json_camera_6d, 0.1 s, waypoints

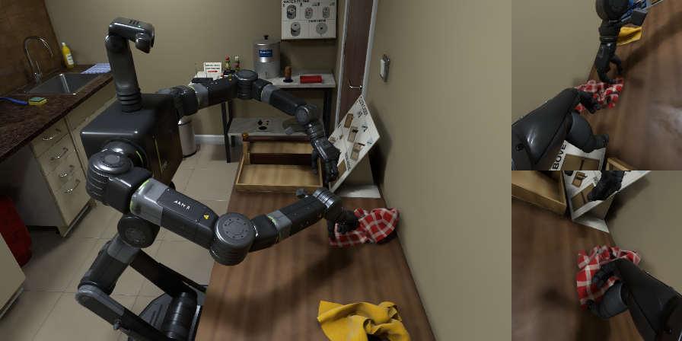R 266 206 1138, 5 84 54, 70 -41 58, 32, tips 15 23 124, 24 70 125, 6 70 125, -10 40 66, -21 39 60. L 237 17 1243, 4 84 54, -56 -42 71, 50, tips 15 -15 124, 23 -79 125, 6 -79 125, -10 -40 66, -22 -39 59. Base. Camera 833, -4 -84 -54
{"right": {"position": [0.266, 0.206, 1.138], "rotation": [-0.710, -0.350, 0.611, 0.703, -0.410, 0.582], "gripper": 0.032, "thumb": [0.015, 0.023, 0.124], "index": [0.024, 0.070, 0.125], "middle": [0.006, 0.070, 0.125], "ring": [-0.010, 0.040, 0.066], "little": [-0.021, 0.039, 0.060]}, "left": {"position": [0.237, 0.017, 1.243], "rotation": [-0.826, 0.332, -0.456, -0.563, -0.424, 0.710], "gripper": 0.050, "thumb": [0.015, -0.015, 0.124], "index": [0.023, -0.079, 0.125], "middle": [0.006, -0.079, 0.125], "ring": [-0.010, -0.040, 0.066], "little": [-0.022, -0.039, 0.059]}, "base": [0.000, 0.000, 0.000]}

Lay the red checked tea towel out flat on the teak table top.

{"right": {"position": [0.266, 0.217, 1.145], "rotation": [-0.710, -0.350, 0.611, 0.702, -0.410, 0.582], "gripper": 0.032, "thumb": [0.015, 0.023, 0.125], "index": [0.024, 0.071, 0.125], "middle": [0.006, 0.070, 0.125], "ring": [-0.010, 0.040, 0.066], "little": [-0.021, 0.038, 0.060]}, "left": {"position": [0.237, 0.017, 1.243], "rotation": [-0.826, 0.331, -0.456, -0.563, -0.424, 0.710], "gripper": 0.050, "thumb": [0.015, -0.014, 0.124], "index": [0.023, -0.079, 0.125], "middle": [0.006, -0.079, 0.125], "ring": [-0.010, -0.040, 0.066], "little": [-0.022, -0.039, 0.059]}, "base": [0.000, -0.001, 0.000]}
